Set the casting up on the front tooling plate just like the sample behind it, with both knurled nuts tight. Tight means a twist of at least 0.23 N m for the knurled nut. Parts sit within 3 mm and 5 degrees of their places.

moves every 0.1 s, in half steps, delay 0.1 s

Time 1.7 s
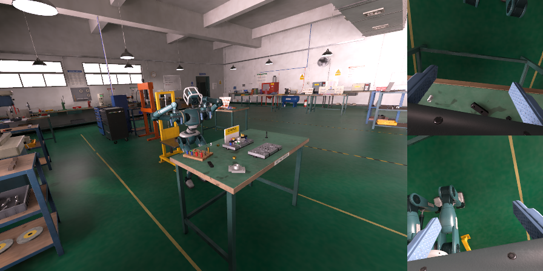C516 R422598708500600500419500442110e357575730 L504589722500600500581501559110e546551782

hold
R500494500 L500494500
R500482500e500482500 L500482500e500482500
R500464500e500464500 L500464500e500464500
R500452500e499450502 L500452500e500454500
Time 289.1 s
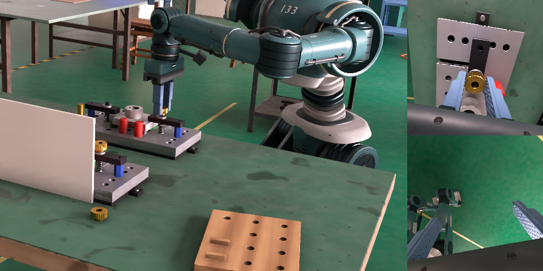C519 R473571750500600500455500590110e514551803 L485615618500600500455501411029e544565571

hold
hold
L499500498498458501514e500490500
L499498498498414501508
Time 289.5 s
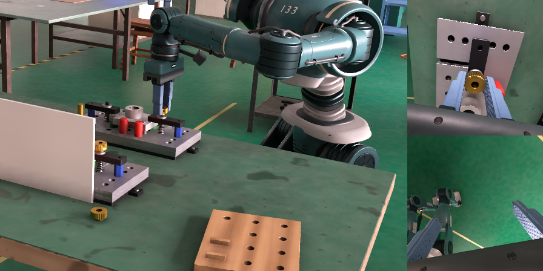C519 R473571750500600500455500590110e514551803 L485615618500600501457501410029e544565571

L502500499500394500500
L503500501500394500500
L500500500500394500500
L500500500500392500500
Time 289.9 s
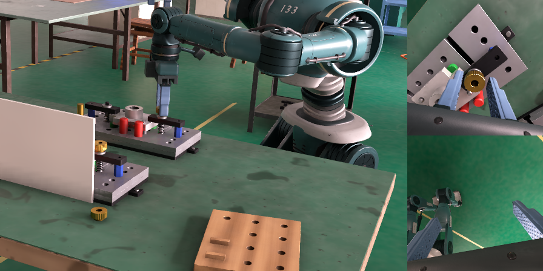C519 R473571750500600500455500590110e514551803 L485614618500600500530500405037e544564571

L500502500500392500500
L500502500500394500500
L500500500502394499500
L500500500502392499500
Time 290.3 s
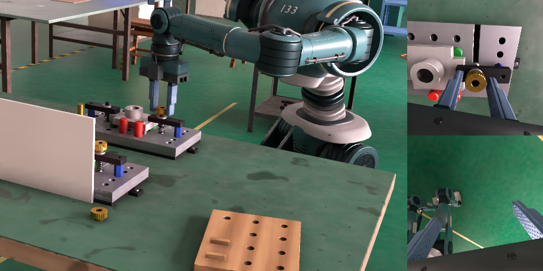C519 R473571750500600500455500590110e514551803 L485615617499600500589500454037e544564571

L500500500500392500500e502492499
L500500500500392500500
L500498500500392500500
L500498500500394500500
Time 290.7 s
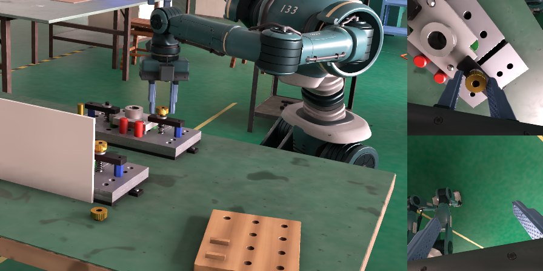C519 R473571750500600500455500590110e514551803 L485615618500600500595500530037e544563571

L500500500500394500500
L500500500500394500500
L500500500500392500500
L498500501500394500500
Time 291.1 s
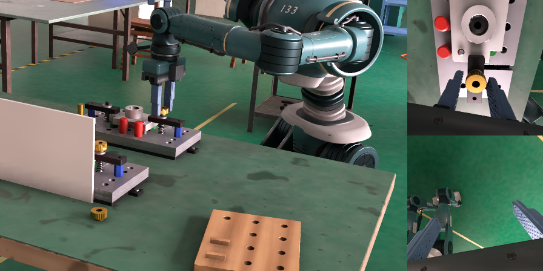C519 R473571750500600500455500590110e514551803 L485615618500600500547500588037e544563571

L498500501500394500500
L500500500500392500500
L502500499500392500500e502492499
L500500500500392500500
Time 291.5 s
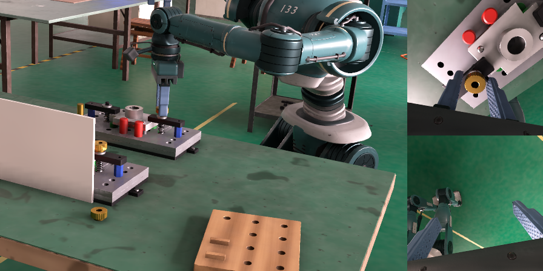C519 R473571750500600500455500590110e514551803 L485615618500600500471500596037e544563571

L500500500499394498500
L501500502499392498500
L500500500500392500500
L500500500500408500463
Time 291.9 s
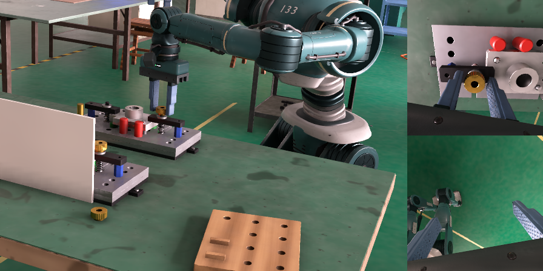C519 R473571750500600500455500590110e514551803 L485614618501600500412501548037e544562571

L500500500500478500500
L501500502500558500500
L500500500500600500500
L500500500500606500500
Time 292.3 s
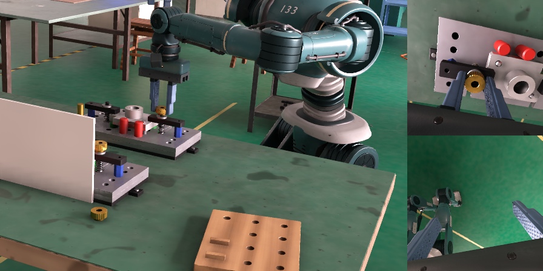C519 R473571750500600500455500590110e514551803 L485615618500600500413500549029e544562571

L500500500500608500500
L500502500500608500500
L500502500500606500500
L500502500500608500500
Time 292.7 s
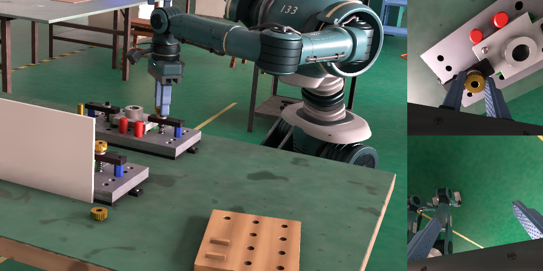C519 R473571750500600500455500590110e514551803 L485615618500600500473500596029e544563571

L500502500500606500500e502492499
L499502498500608500500
L499502498500606500500
L499502498498608501500
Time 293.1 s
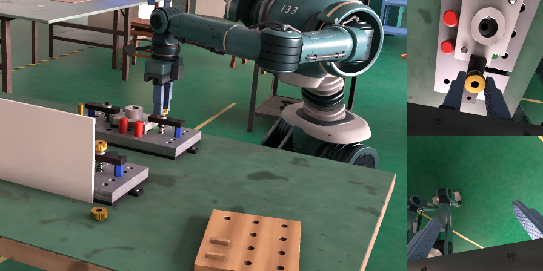C519 R473571750500600500455500590110e514551803 L485615618500600500548500588029e544562571

L499502498498608501500
L499502498498608501500
L499502498501608502500
L499500498501606502500
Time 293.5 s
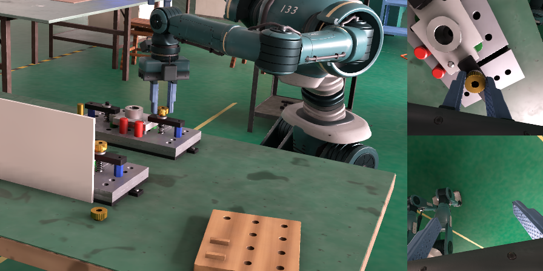C519 R473571750500600500455500590110e514551803 L485615618500600500596500529029e544563571

L499500498500608500500
L499500498498606501500
L499502498499608503500
L499502498501608502500
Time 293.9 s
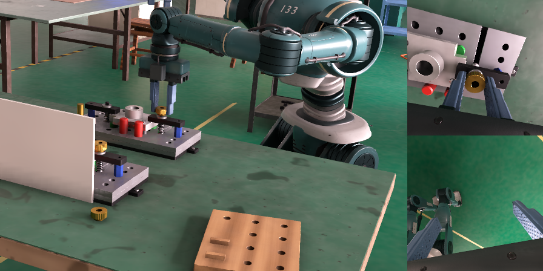C519 R473571750500600500455500590110e514551803 L485615618500600500588500453029e544564571

L499502498500606500500
L500502500498606501500
L500502500498608501500
L499502498500608500500
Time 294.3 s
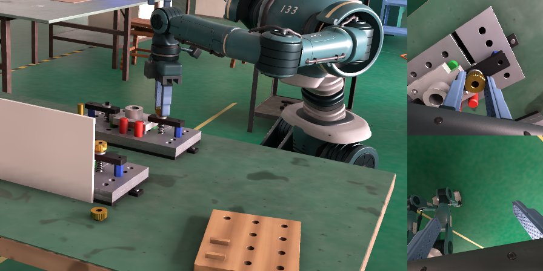C519 R473571750500600500455500590110e514551803 L485615618500600501530501404029e544564571

L499502498500608500500
L500502500500598500500
L500502500498564501500
hold
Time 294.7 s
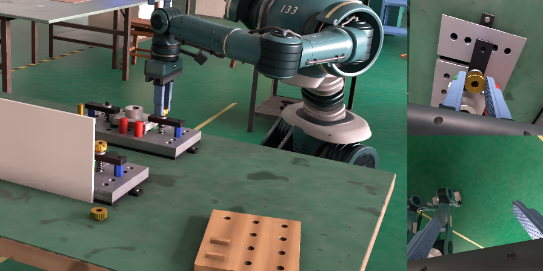C519 R473571750500600500455500590110e514551803 L485615618500600501458501409029e544565571

L499502498500504500500
hold
hold
L500502500497456499514e500494500
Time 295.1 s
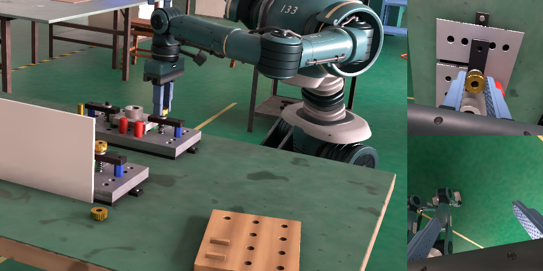C519 R473571750500600500455500590110e514551803 L485615618500600501454501411029e544565571

L500502500497412499508
L498500501500394500500
L500498500500394500500
L500498500500392500500
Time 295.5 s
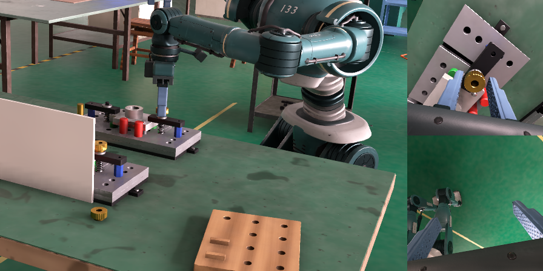C519 R473571750500600500455500590110e514551803 L485615618500600501511501401037e544564571

L500500500500392500500
L500500500500394500500
L500500500500392500500e502492499
L500500500500392500500
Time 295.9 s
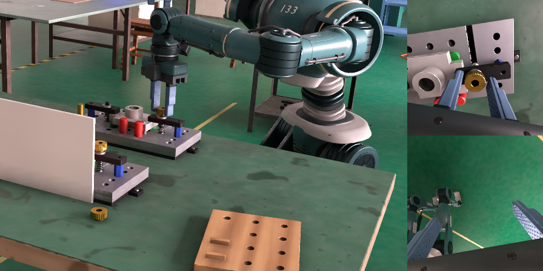C519 R473571750500600500455500590110e514551803 L485615618500600500578500438037e544565571

L500500500500394500500
L500500500500394500500
L500500500500392500500
L500500500500392500500
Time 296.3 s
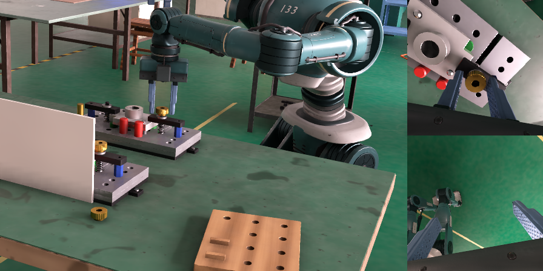C519 R473571750500600500455500590110e514551803 L485615618500600500599500511037e544564571

L498500501500394500500
L498500501500392500500
L500498500500394500500
L500498500500392500500
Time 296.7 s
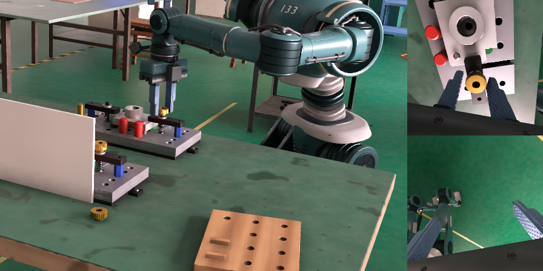C519 R473571750500600500455500590110e514551803 L485615618500600500563500578037e544564571

L500500500498394501500
L500500500498394501500e500492500
L500500500500392500500
L500500500500394500500
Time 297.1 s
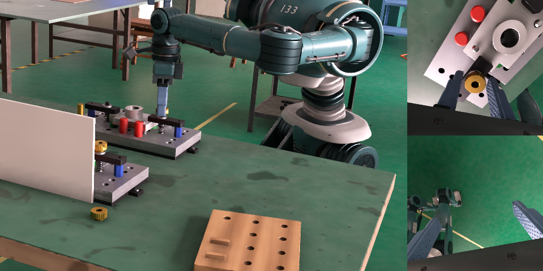C519 R473571750500600500455500590110e514551803 L485615618500600499490501600037e544563571

L500502500500392500500
L500502500500394500500
L500500500500394500500
L500500500500394500500
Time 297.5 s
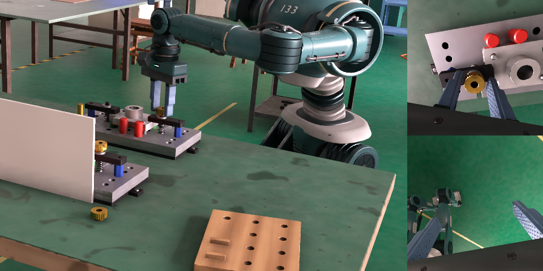C519 R473571750500600500455500590110e514551803 L485615618500600500423500564037e544563571

L500500500500406500463e502494499
L500500500500478500500
L500500500500558500500
L500500500500598500500
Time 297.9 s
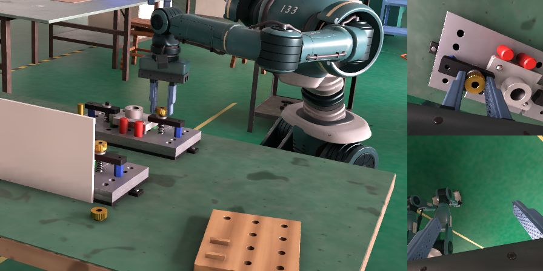C519 R473571750500600500455500590110e514551803 L485615618500600500405500532029e544562571

L500500500500606500500
L502500499500608500500
L502500499500608500500
L502500499500608500500
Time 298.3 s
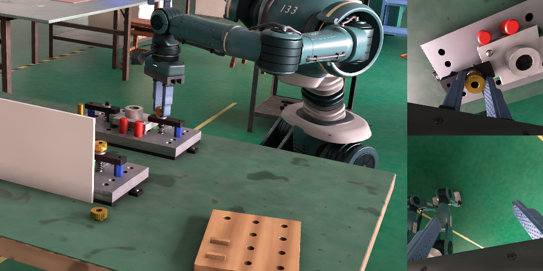C519 R473571750500600500455500590110e514551803 L485615618500600500454500589029e544563571

L502500499499606498500
L501500497497608499500
L499500498498606501500
L499500498498606501500
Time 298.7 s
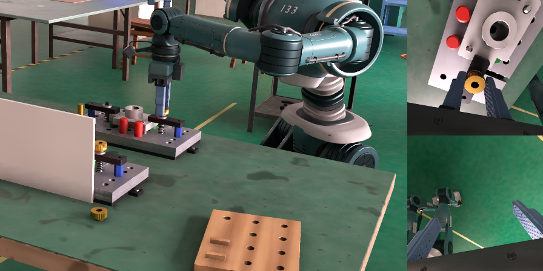C519 R473571750500600500455500590110e514551803 L485615618500600500530500595029e544564571

L499500498500606500500
L499500498498608501500e502494499
L499500498498608501500
L499500498498608501500
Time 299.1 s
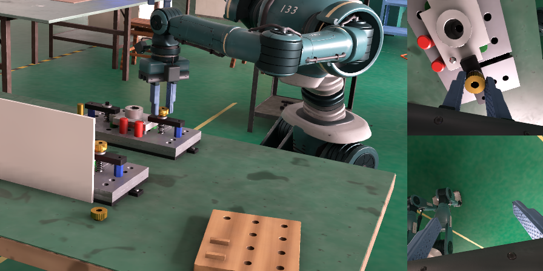C519 R473571750500600500455500590110e514551803 L485615618500600500589500547029e544564571

L499500498500606500500
L499500498500608500500
L499500498500606500500
L499500498499606503500
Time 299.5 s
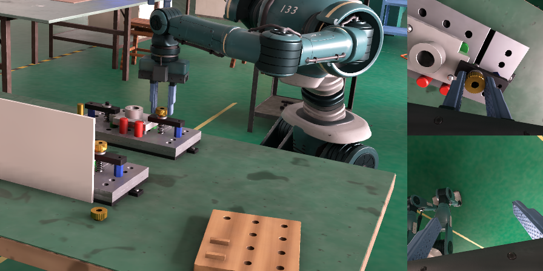C519 R473571750500600500455500590110e514551803 L485615618500600501596500471029e544564571

L500500500499608503500
L500500500500608500500
L500500500500608500500
L500500500500608500500
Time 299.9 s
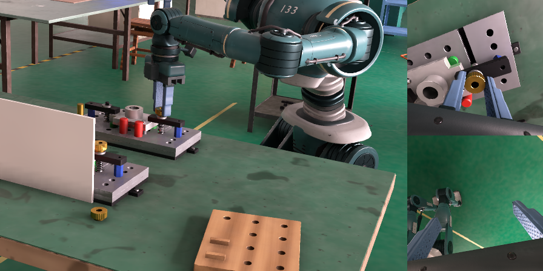C519 R473571750500600500455500590110e514551803 L485615618500600501548501412029e544565571

L500500500500608500500
L500500500498606501500
L500500500498600501500
L500500500500566500500
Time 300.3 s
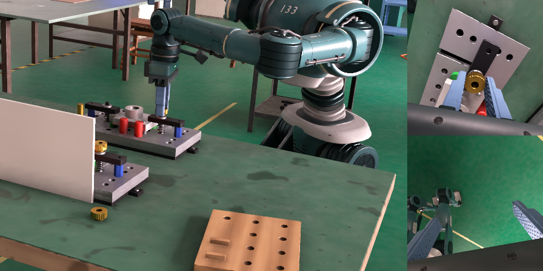C519 R473571750500600500455500590110e514551803 L485615618500600501473501404029e544565571

hold
hold
hold
L500500500497458499514e500492500
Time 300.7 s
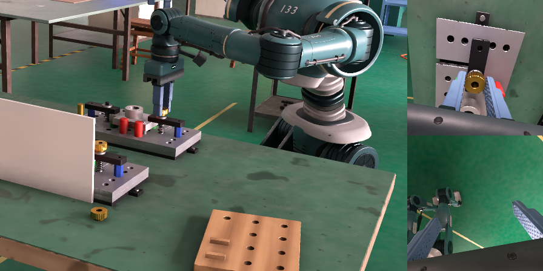C519 R473571750500600500455500590110e514551803 L485615618500600501455501411029e544565571

L500500500499414498508
L500500500500394500500
L500502500500394500500
L500500500500394500500
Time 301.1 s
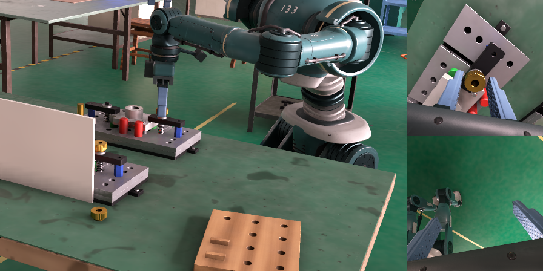C519 R473571750500600500455500590110e514551803 L485615618500600500512500401037e544564571

L500500500500394500500
L500500500500392500500
L502502499500394500500e502494499
L502500499500394500500
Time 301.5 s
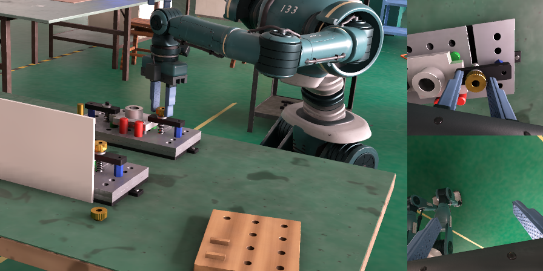C519 R473571750500600500455500590110e514551803 L485615618500600500579500438037e544565571

L500498500500394500500
L498498501500392500500
L498500501500392500500
L500500500500392500500
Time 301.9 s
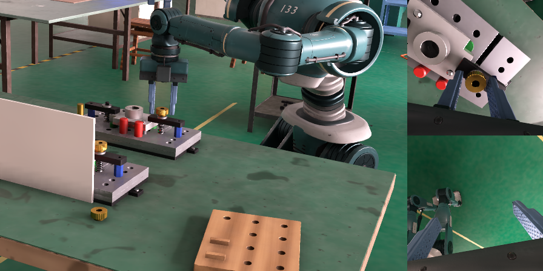C519 R473571750500600500455500590110e514551803 L485615618500600500599500511037e544564571

L500500500500394500500
L500500500500392500500
L500500500500392500500
L500500500500394500500
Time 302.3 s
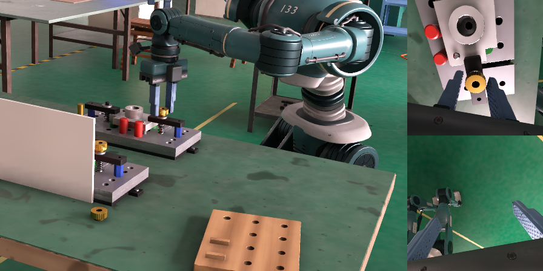C519 R473571750500600500455500590110e514551803 L485615618500600500563500578037e544564571

L500502500500394500500e502492499
L500502500500394500500
L500500500500392500500
L500500500500392500500
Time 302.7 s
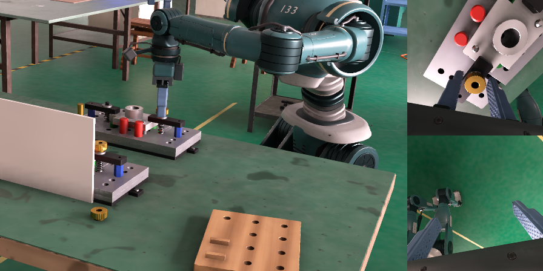C519 R473571750500600500455500590110e514551803 L485615618500600500490500600037e544563571

L500500500500392500500
L500500500500394500500
L500498500499394498500
L500498500499394498500
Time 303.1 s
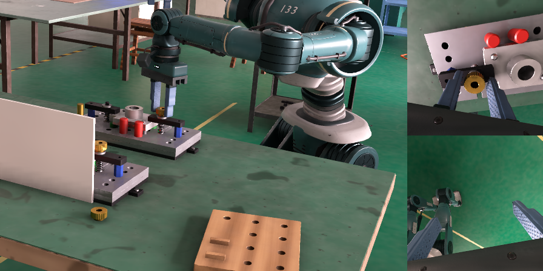C519 R473571750500600500455500590110e514551803 L485615618500600500423500564037e544563571

L500500500500408500463
L500502500500478500500
L500500500500556500500
L500500500500600500500
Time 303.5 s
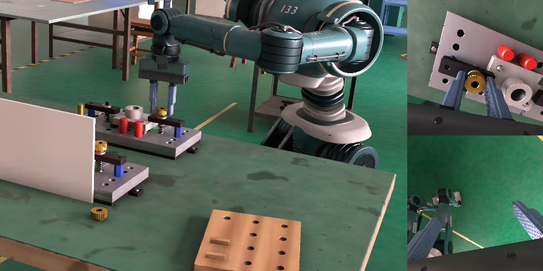C519 R473571750500600500455500590110e514551803 L485615618500600500405500532030e544563571

L500502500500608500500
L500500500500606500500
L499500498500606500500
L499500498500608500500e500496500
